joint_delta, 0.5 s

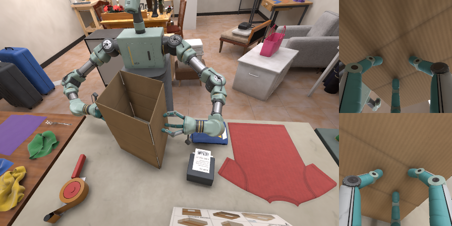R joints 44 54 -59 102 -37 51 162, 466 -102 988, 9 100 0, 100 -9 0, 64, tips 0 -40 147, 35 19 147, -35 21 147. L joints 62 45 -71 58 -45 100 -43, 546 192 989, -9 -100 0, 100 -9 0, 65, tips 0 41 147, 34 -21 147, -35 -20 147. Torso joints 352. Base. Camera 1032 293 1561, -70 -11 -71, -9 99 -7

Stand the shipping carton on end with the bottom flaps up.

R530473491438486557485501t500500500i501504500m501500500 L480527513556523450522498t500498500i500500500m501500500 B500500500
